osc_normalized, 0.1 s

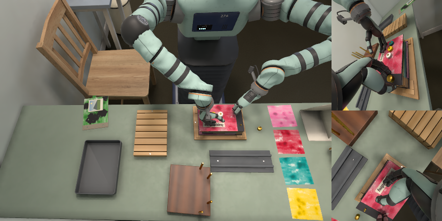R 549 -1 92, 18 80 -57, -13 -55 -82, 36, tips 13 15 105, 20 63 105, 6 63 105. L 481 101 73, -1 1 -100, -66 75 2, 26, tips 13 -21 104, 20 -59 106, 6 -59 106. Base. Camera 892 -163 883, -45 -6 -89, -2 100 -5

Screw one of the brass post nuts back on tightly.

[0.000, 0.000, 0.000, 0.000, 0.000, 0.000, -0.04, 0.000, 0.000, 0.000, 0.000, 0.000, 0.000, 0.000, 0.000, 0.000, 0.004, -0.003, 0.004, -0.003, 0.006, 0.335, 0.42, -0.007, -0.014, 0.000, 0.000, 0.025, 0.000, 0.000, 0.013, 0.000, 0.000, 0.000, 0.000]
